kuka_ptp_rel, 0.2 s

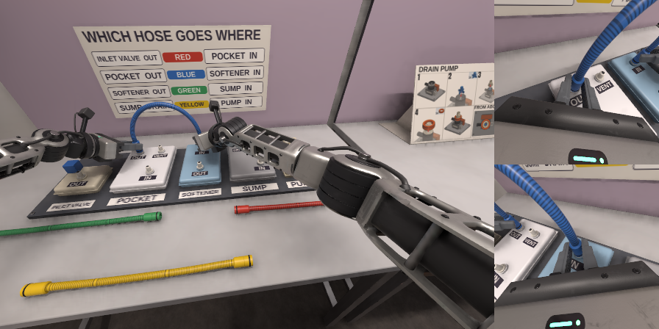R joints 74 -8 -77 40 -118 28 8, 670 154 931, 63 59 -50, 68 -73 0, 20. L joints 79 61 -95 68 -41 24 -57, 642 368 929, 77 -41 -49, -48 -88 -1, 20. Torso joints 381. Base. Head 0 39. Camera 120 -2 1266, 78 0 -63, 0 -100 0

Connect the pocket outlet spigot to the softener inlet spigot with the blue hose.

R: PTP_REL {A1 0.82, A2 0.85, A3 -0.07, A4 2.15, A5 -1.37, A6 1.08, A7 2.31}
R: GRIP(0.2)
L: PTP_REL {A1 3.34, A2 0.78, A3 -3.22, A4 1.32, A5 0.76, A6 -0.19, A7 0.84}
L: GRIP(0.2)
SET_torso({t1 3.9})
